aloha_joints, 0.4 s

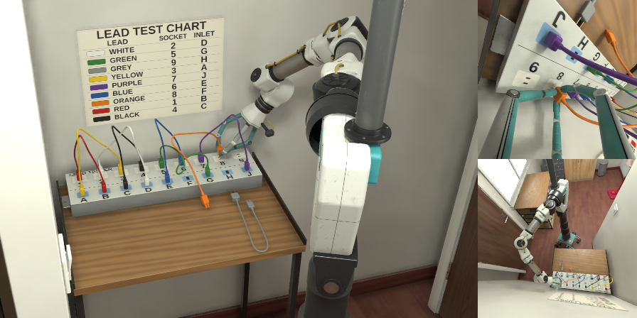R joints 79 99 -120 77 152 -29 -91, 347 -741 901, 59 11 -80, 72 38 58, 16, tips 0 -8 195, 15 5 197, -17 8 198. Torso joints 518. Base. Camera 100 1110 2116, 9 -83 -56, -99 -12 3
[1.376, 1.719, -2.096, 1.341, 2.656, -0.500, -1.590, 0.09, 0.000, -0.008, 0.195, 0.015, 0.005, 0.197, -0.017, 0.008, 0.198, 0.518, 0.000, 0.000, 0.000]

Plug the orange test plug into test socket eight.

[1.384, 1.708, -2.111, 1.330, 2.673, -0.498, -1.602, 0.01, 0.000, -0.008, 0.194, -0.010, 0.001, 0.188, 0.007, 0.001, 0.189, 0.518, 0.000, 0.000, 0.000]
